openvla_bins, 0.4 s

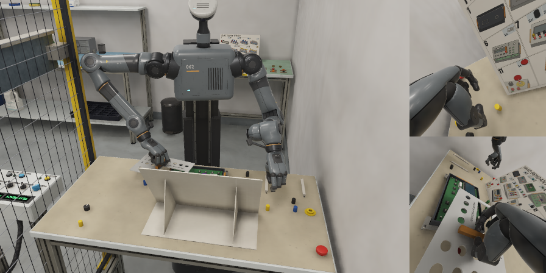R -203 131 1479, 5 90 43, 82 21 -54, 2, tips 16 32 108, 25 56 109, 6 45 63, -14 42 57. L 262 196 1268, 0 89 46, -17 -45 88, 17, tips 17 -23 107, 26 -69 109, 6 -44 75, -13 -40 67. Camera 863, 0 -89 -45

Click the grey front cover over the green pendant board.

171 129 127 128 101 115 0 128 128 128 128 128 128 128 128 128 128 128 128 128 128 128 128 128 128 45 128 128 128 128 128 128 128 128 128 128 128 128
